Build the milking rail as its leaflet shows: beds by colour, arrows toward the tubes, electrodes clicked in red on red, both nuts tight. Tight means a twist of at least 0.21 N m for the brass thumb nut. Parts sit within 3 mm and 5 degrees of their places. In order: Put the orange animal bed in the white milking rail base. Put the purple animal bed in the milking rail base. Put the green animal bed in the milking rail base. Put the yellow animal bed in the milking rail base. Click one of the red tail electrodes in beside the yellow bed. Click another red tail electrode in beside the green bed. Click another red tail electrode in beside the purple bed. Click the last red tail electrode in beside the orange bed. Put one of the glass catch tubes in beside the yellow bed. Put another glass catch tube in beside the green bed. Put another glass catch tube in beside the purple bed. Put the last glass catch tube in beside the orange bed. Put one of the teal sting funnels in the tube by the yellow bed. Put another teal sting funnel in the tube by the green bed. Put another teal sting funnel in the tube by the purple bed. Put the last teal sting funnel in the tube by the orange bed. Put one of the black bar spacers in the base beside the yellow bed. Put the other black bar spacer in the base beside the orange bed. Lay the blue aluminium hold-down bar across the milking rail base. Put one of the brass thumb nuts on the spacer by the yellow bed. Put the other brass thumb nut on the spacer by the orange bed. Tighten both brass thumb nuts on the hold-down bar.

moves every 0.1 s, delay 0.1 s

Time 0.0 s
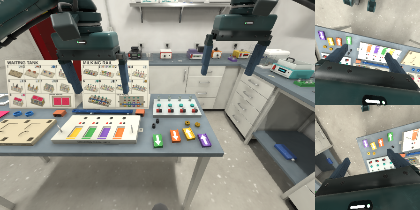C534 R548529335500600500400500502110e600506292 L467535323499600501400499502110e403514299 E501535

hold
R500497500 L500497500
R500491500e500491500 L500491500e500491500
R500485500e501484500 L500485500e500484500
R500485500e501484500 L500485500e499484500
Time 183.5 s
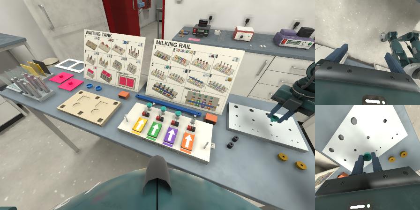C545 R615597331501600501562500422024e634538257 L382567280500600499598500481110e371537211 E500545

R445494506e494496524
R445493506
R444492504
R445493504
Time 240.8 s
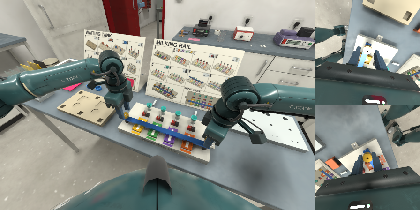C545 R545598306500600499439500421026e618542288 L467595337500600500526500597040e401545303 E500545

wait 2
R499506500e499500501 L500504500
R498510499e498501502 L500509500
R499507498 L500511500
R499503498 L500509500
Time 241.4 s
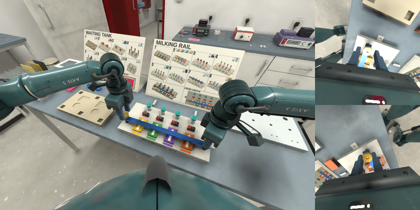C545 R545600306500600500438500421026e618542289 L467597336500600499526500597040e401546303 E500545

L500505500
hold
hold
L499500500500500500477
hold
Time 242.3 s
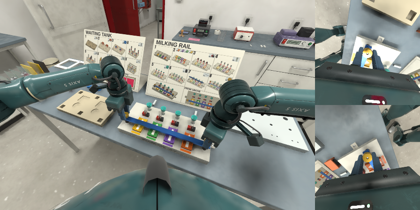C545 R545600306500600500438500421026e618541289 L467599337500600500526500597026e401547303 E500545

R499503498500503500500 L500500500500504500500
R499503498500521500500 L500500500500522500500
R499502498499540500500 L500500500500543499500
R499503498499550501500 L500500499500553499500
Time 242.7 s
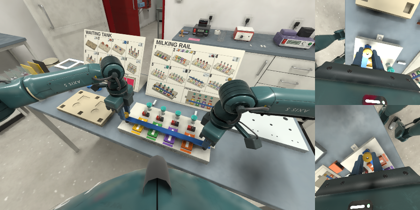C545 R545600306501600500423501436026e618542289 L467599337500600500547500588026e401547303 E500545

R499503498499553501500 L499500499500554500500e499494500
R499503498499554501500 L499500499500554500500
R499503498499553501500 L499500498500555500500
R500503499499553501500e502502498 L499500498499555500500
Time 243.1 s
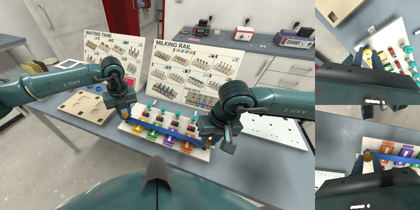C545 R545601307500600500400500509026e618543288 L466599337500600500596500527025e400546303 E500545

R500503499500553501500 L499500498499555500500
R500503499500554500500 L499500498499555500500
R500503499499554500500 L498500498499555500500
R500503499500554501500 L498500498499555500500
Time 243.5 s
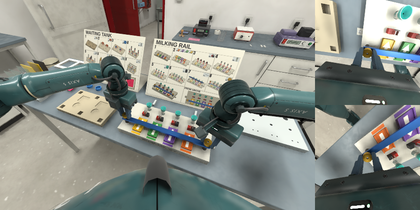C545 R545600307500600500436500576026e618544288 L466599338500600499585500448025e401545303 E500545

R500503499500553500500e501502499 L498500499499555500500
R500503499500553500500 L498500499499555500500
R500503499500553500500 L498500499499554500500
R500503499499554500500 L498501499499554500500e499495500
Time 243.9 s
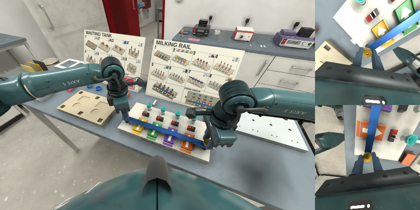C545 R545601306500600501508499600026e618545288 L467599338500600500520500402025e400544303 E500545

R500503499500554500500 L498501500499555501500
R500503499500553500500e502500499 L498501500499555501500
R500503499500553500500 L498500500499554500500
R500503499500553500500 L498500500499554500500
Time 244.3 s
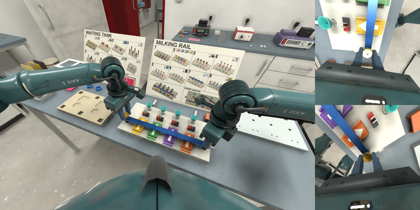C545 R546601306500600501577499564026e618546288 L467599338499600500442499418025e400543303 E500545

R499503499500553501500 L498500500500555500500
R500502499500554500500 L498500500500555500500
R500502498499554500500 L499500500500555501500
R499502498499553500500 L499500500500555501500
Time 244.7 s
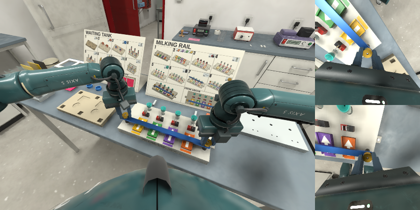C545 R545600306500600501600500501026e618547288 L468599338500600500403500476025e400542303 E500545

R499502498500553500500e500502500 L499500500500555500500
R499502499500553501500 L500500500500555500500
R499502499499553501500 L500500500500551500500
R499502499499554501500 L500500500500532500500
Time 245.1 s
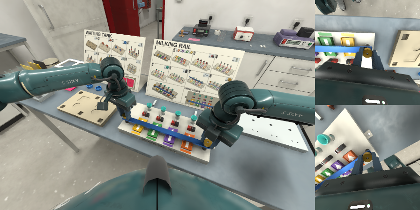C545 R545601306501600501564500423026e618549288 L468600337500600501422499562025e400542303 E500545

R499502499500550501500
R499502499500531501500e501500499 L500500500500502500500
R499501499500512501500
hold
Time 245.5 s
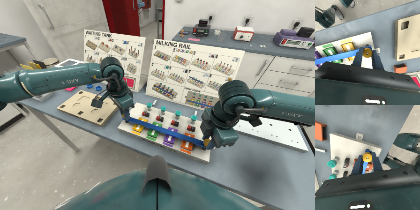C545 R545601306501600500513500401026e618550288 L468599337500600501435499576025e400542303 E500545

hold
hold
R499502499500500501515 L501500500500500500514
R499502499500500501509 L501500500500500500509
hold
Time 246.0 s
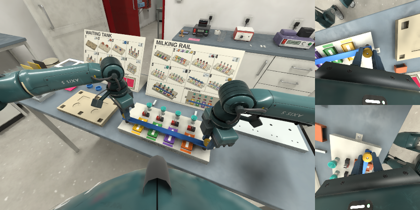C545 R545601306501600500512500401031e618549288 L468599337500600501435499576032e400542303 E500545

R500500500500500500500
R500499500500488500500 L499500500500488500500
R500499499500467500500 L499500500500467500500e500498500
R500500499500453500500 L500500500500453500500
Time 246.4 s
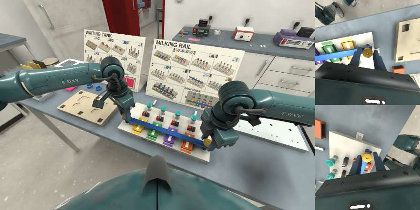C545 R545601306500600500525500403034e618549288 L468599337500600501425499567034e400542303 E500545

R500500500500449500500 L500500500500448500500
R501500500500448500500 L500501500500447500500
R501501500500447500500 L500501501500448500500
R500501500500447500500 L500501501500448500500
